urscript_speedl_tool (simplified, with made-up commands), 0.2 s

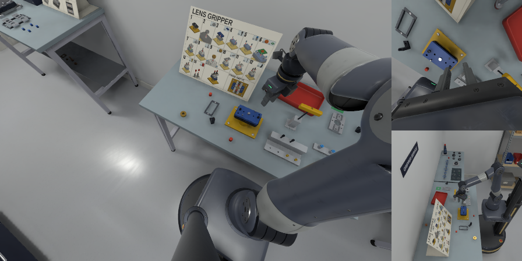R 284 458 351, -1 100 0, 88 0 47, 32. Base. Head 30 64. Camera 611, 0 90 44, 100 0 0

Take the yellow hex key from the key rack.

speedl(in_tool([-0.143, 0.192, -0.063, 0.00, -0.04, -0.76]), a=5)
rq_move(182)
set_base([0.000, 0.000, 0.00])
set_head([0.00, 0.00])
